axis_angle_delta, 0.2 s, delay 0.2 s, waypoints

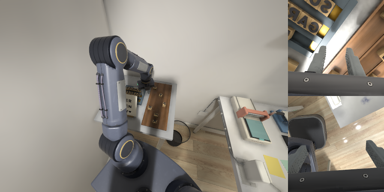R 296 -419 1235, 0 0 -100, 0 -100 0, 110. L 449 333 873, 0 0 -100, 79 -61 0, 36. Base. Head 36 52. Camera 33 44 1483, 50 36 -79, 59 -81 0

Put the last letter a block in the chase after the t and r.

right position: 0.0 0.0 0.0
left position: 1.4 -1.3 0.0; rotation: 0.00 0.00 -1.00 17.5
base: 0.0 0.0 0.0
head: -0.1 0.0
